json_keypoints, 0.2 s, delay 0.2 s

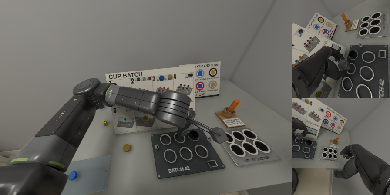R 300 -303 303, 0 0 -100, 100 0 0, 60, tips 15 10 124, 21 85 126, 4 85 125, -12 85 122, -27 83 111. L 411 -39 93, 0 0 -100, -91 42 0, 33, tips 14 -21 124, 24 -70 126, 6 -69 125, -10 -43 56, -22 -42 51. Base. Camera 156 25 461, 72 25 -65, 29 -96 -5
{"right": {"points": [300.2, -302.8, 423.2, 259.9, -302.7, 303.2, 340.2, -302.6, 303.1], "thumb": [15.1, 9.5, 124.3], "index": [20.9, 84.9, 125.5], "middle": [4.1, 84.9, 125.4], "ring": [-12.4, 84.9, 121.7], "little": [-26.6, 83.2, 110.8]}, "left": {"points": [410.7, -39.2, 212.6, 386.4, -27.8, 92.6, 434.7, -50.4, 92.5], "thumb": [14.4, -21.2, 124.2], "index": [24.2, -70.1, 125.7], "middle": [6.2, -68.8, 124.9], "ring": [-10.1, -42.7, 55.8], "little": [-21.7, -41.6, 51.0]}, "base": [0.0, 0.0, 0.000]}

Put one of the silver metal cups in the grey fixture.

{"right": {"points": [299.9, -303.5, 423.0, 259.7, -303.3, 303.0, 339.9, -303.2, 303.0], "thumb": [15.2, 9.2, 124.3], "index": [21.0, 84.5, 125.5], "middle": [4.1, 85.1, 125.4], "ring": [-12.4, 85.3, 121.7], "little": [-27.6, 86.6, 108.7]}, "left": {"points": [410.1, -38.9, 173.8, 392.8, -31.0, 53.8, 427.4, -47.6, 53.8], "thumb": [14.8, -32.2, 122.2], "index": [23.1, -63.0, 124.3], "middle": [6.6, -64.7, 123.8], "ring": [-10.2, -42.6, 55.8], "little": [-21.3, -41.5, 51.1]}, "base": [0.1, 0.1, 0.000]}
